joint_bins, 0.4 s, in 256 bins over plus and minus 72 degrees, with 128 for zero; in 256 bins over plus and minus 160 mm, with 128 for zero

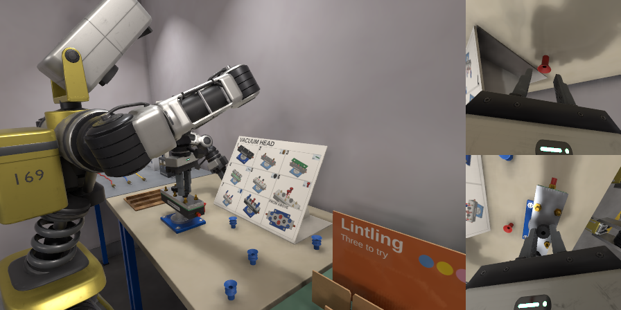R joints 111 8 -111 107 -74 67 165, 338 25 127, 0 0 -100, -95 -30 0, 25. L joints 88 20 -114 45 131 -49 130, 648 133 56, 25 -43 -87, 87 50 0, 44. Torso joints 409. Base. Camera -137 -681 405, 70 69 -20, 70 -71 -5

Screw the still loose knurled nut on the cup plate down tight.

121 130 135 128 122 136 40 94 128 128 128 128 128 128 128 102 128 128 128 128
